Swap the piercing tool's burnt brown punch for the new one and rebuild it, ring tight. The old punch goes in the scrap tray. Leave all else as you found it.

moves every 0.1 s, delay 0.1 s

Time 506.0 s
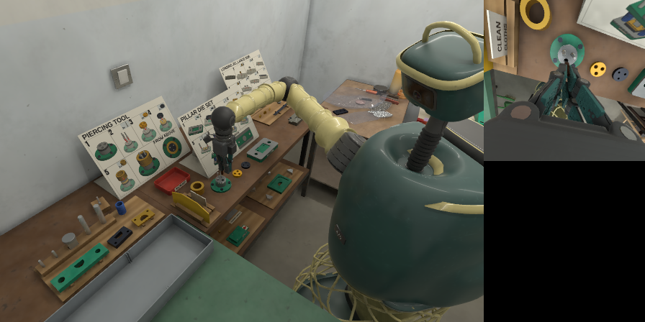C539 R480684471500600500558500582005e551643567

R498486499
R495485500
R488488500
R481492500
R476496500
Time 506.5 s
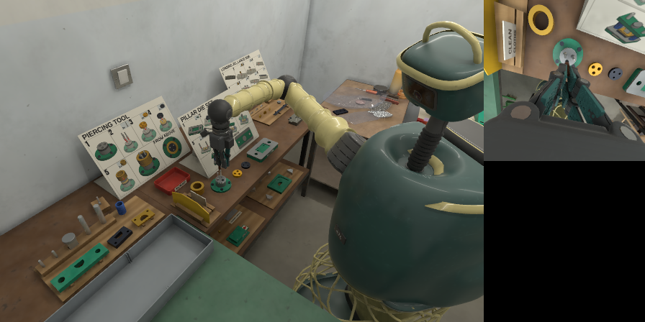C539 R476678471500600500557500582005e548641566

R474499500
R473500501
R471500501e484494493
R470499501e482497492
R470500500e483494492
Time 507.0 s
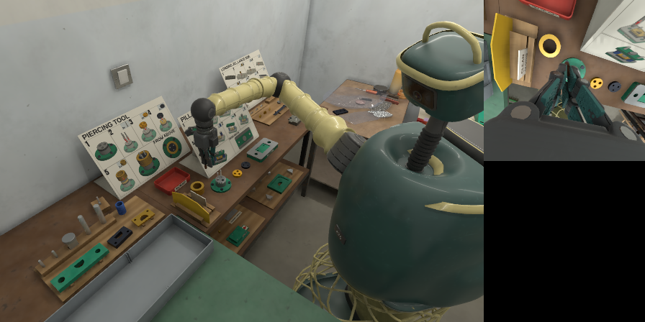C539 R459678472501600500558499582005e538636561

R470500500
R470498500
R470499501
R470500501
R470500501
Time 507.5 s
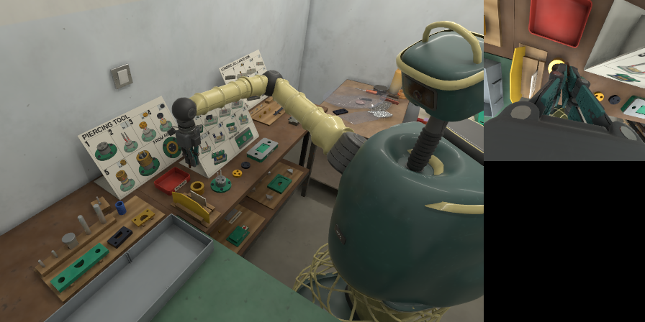C539 R444678473501600500557500582005e530632557

R470499501
R471500501
R472501500
R476509500
R481518500
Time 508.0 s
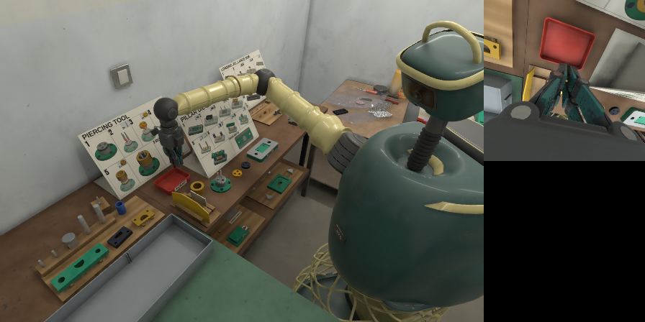C539 R427680473501600500558499582005e519628550

R490524499e495508498
R497525499
R501525500
R501522500
R501520499
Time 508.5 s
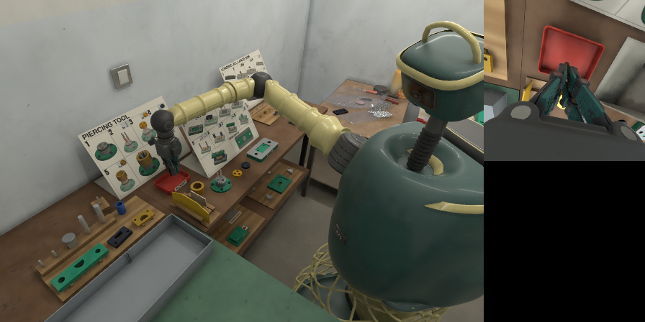C539 R425693473500600500557500582005e517631550

R501517499
R501514500
R501512500
R501510500
R500507499
